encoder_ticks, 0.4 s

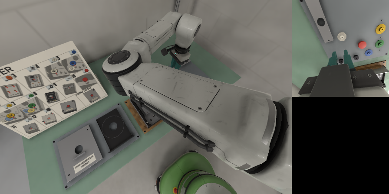R joints -23 71 94 93 -71 -87 26, 746 -217 69, 0 0 -100, -99 12 0, 24. Torso joints 512. Base. Head -34 64. Camera 493 160 543, 36 -25 -90, -57 -82 0
1788,2860,3121,3103,1237,1059,2341,24,512,0,0,2048,1656,2777

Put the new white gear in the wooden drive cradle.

1850,2834,3122,3085,1262,1064,2305,24,512,0,0,2048,1656,2777
